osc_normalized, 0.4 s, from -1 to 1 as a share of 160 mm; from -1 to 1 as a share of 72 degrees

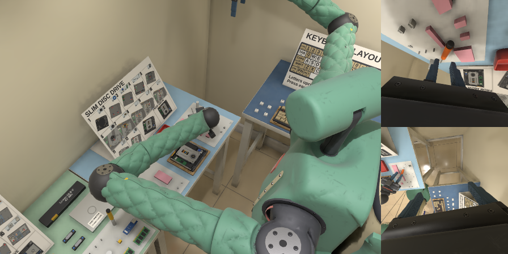R 543 -718 1226, 0 0 -100, 0 -100 0, 110. L 568 -355 847, 49 -49 -73, 72 70 1, 27. Camera 174 535 1978, 27 -57 -78, -90 -44 0

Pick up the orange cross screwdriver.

[0.000, 0.000, 0.000, 0.000, 0.000, 0.000, -1.00, 0.049, -0.064, -0.113, -0.014, -0.012, -0.019, 0.51]
